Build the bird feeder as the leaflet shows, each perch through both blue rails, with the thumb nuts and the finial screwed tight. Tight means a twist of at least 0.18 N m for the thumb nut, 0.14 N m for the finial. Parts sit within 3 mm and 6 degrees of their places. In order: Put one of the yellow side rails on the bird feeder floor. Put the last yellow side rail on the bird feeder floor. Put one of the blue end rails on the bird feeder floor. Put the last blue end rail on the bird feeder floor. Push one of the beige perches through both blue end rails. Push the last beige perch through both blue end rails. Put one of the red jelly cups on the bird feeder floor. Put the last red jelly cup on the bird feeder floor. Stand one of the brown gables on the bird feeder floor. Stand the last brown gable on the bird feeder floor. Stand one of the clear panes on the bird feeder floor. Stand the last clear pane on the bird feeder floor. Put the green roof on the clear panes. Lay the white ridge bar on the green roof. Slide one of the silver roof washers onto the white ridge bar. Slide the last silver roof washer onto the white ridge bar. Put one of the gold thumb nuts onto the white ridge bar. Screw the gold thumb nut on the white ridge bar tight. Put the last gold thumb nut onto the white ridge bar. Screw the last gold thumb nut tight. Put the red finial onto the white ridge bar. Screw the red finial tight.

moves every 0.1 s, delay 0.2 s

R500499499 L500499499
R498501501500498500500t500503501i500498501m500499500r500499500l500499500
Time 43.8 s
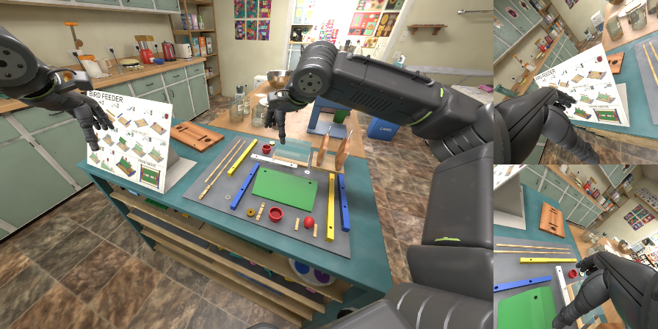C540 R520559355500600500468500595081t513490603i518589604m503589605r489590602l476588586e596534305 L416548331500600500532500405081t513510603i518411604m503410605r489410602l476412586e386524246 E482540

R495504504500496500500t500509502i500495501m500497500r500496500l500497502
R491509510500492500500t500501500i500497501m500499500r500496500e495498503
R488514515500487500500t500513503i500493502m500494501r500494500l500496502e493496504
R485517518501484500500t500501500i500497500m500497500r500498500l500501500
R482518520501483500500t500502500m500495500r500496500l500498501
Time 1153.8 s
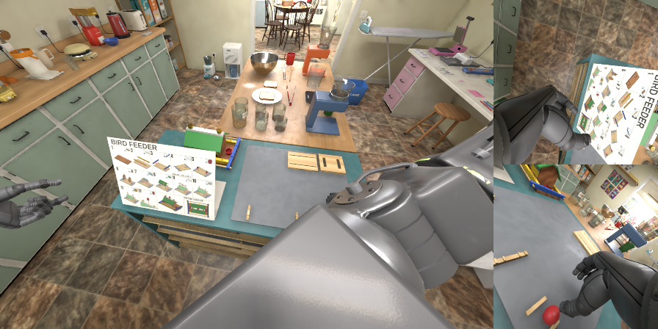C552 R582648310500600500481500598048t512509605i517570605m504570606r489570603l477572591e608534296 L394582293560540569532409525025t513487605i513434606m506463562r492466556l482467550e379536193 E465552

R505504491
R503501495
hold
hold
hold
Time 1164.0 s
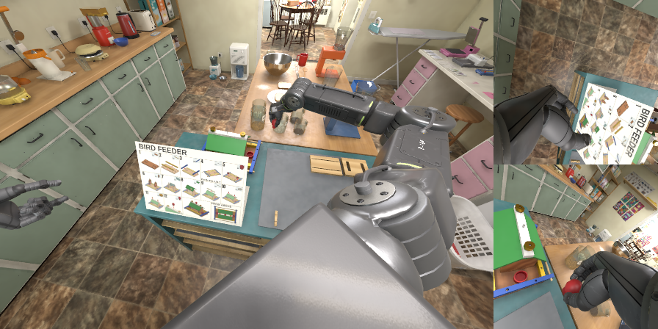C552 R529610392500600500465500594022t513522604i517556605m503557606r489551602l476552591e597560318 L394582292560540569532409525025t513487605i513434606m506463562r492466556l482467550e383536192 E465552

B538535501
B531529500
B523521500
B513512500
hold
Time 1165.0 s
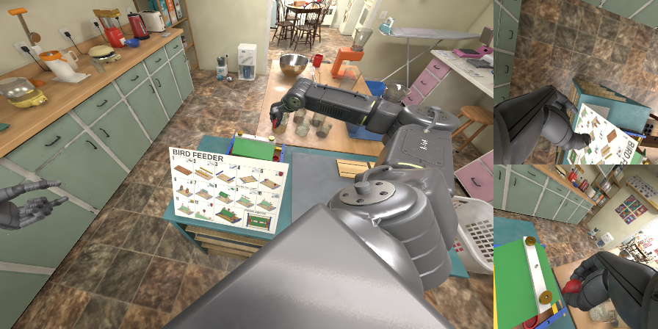C552 R529610391500600500465500594022t513522604i517556605m503557606r489551602l476552591e592559318 L394581292560540569533409525025t513487605i513434606m506463562r492466556l482467550e379536192 E465552

hold
hold
hold
hold
hold
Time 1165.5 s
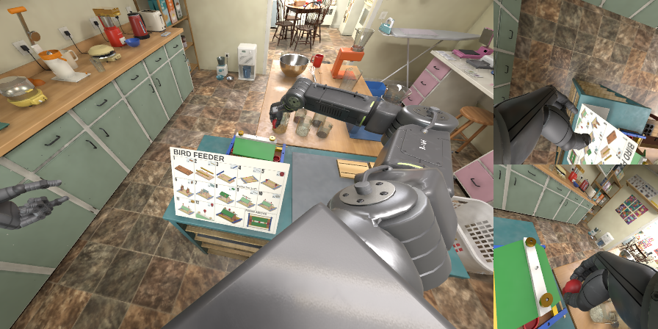C552 R529610391500600500465500594022t513522604i517556605m503557606r489551602l476552591e593560318 L394582292560540569532409525025t513487605i513434606m506463562r492466556l482467550e380536192 E465552

hold
R499499499500499500500
R499499499500498500500
R497499499500495500500
R495500499500493500500
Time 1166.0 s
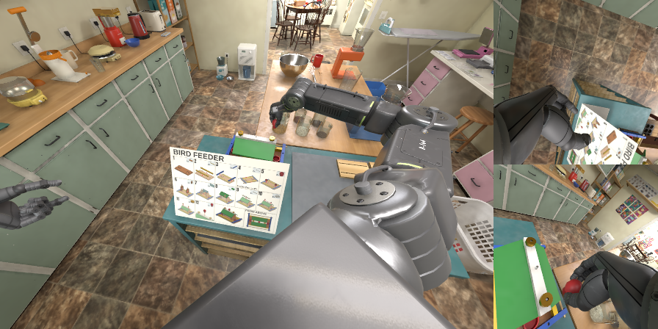C552 R529610392500600500465500594022t513522604i517556605m503557606r489551602l476552591e593560318 L394582292560540569532409525025t513487605i513434606m506463562r492466556l482467550e380536192 E465552

R493500499500490500500t499509498m500494497
R491500499501488500500
R490500499501486500500
R489500499500485500500
R488500500500483501500
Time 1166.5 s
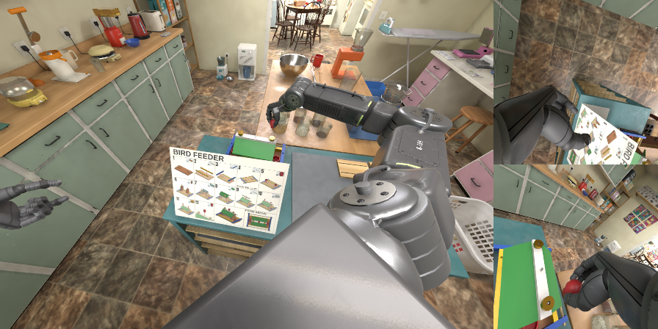C552 R526610392500600500453500588022t512522604i517556605m503556605r489551602l476552591e592561319 L394582292560540569532409525025t513487605i513434606m506463562r492466556l482467550e380536192 E465552

R487500500500482501500
R487501500500481501500
R487502499500480500500t501512497i500494498
R487503498501480500500t501513496
R486503498501480500500t501514496i500493498m501494498
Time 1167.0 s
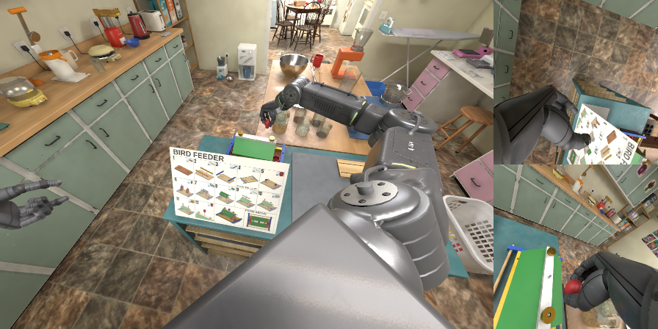C552 R521611392500600500431500572022t512522604i517556605m503556605r489551602l476552591e589564321 L394582292560540569532409525025t513487605i513434606m506463562r492466556l482467550e380536192 E465552

R486504498500480500500
R486505498500479500500
R487507498500480500500
R488507498501481500500
R490508498500482500500
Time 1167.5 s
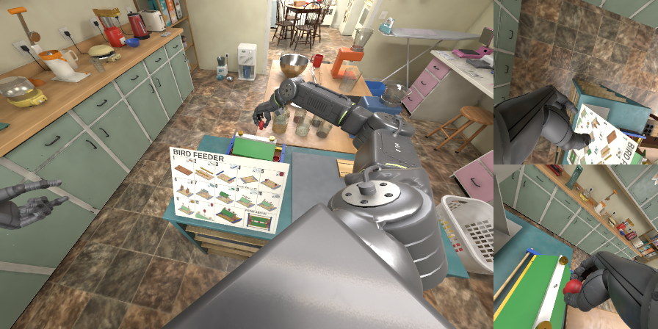C552 R515613392500600500412500547021t512522604i517555605m504557605r489551602l476552591e583569324 L394582292560540569532409525025t513487605i513434606m506463562r492466556l482467550e380536192 E465552

R493508498500483500500
R495507499500484500500
R496507499500486500500
R497506500500488500500
R498506500500491500500
